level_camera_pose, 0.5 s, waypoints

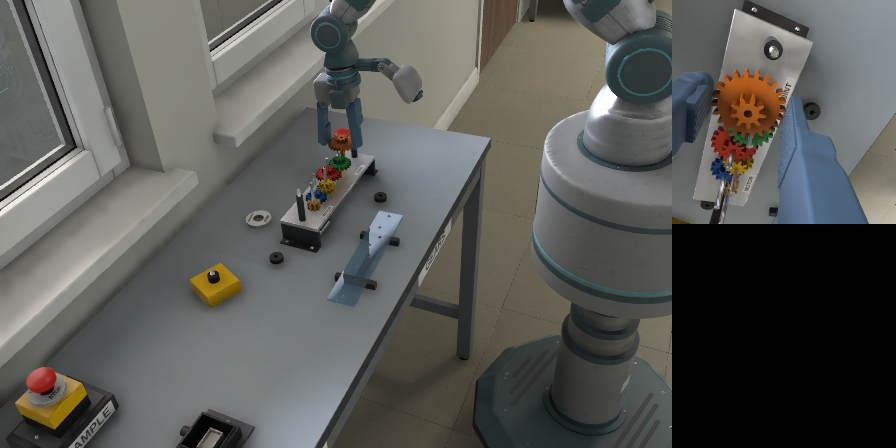R -18 740 1232, 9 100 -3, 92 -10 -37, 57. Base. Camera 858, -5 61 79, 100 8 0
R496685558509600497592490463057 B500500500

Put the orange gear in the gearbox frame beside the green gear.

R496688558509600497592490463051
